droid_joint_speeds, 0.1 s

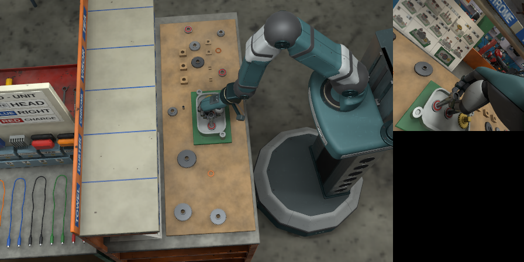R joints 15 37 135 -30 0, 479 -99 147, 0 0 -100, 97 -26 0, 17, tips 15 31 124, 24 62 126, 7 62 125. Torso joints 830. Camera 603 628 1827, -3 -37 -93, -98 19 -4

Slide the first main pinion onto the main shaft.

[0.00, 0.41, -0.11, -0.31, 0.00, 0.98, 0.000, 0.000, 0.000, 0.000, 0.000, 0.000, 0.000, 0.000, 0.000, 0.000]
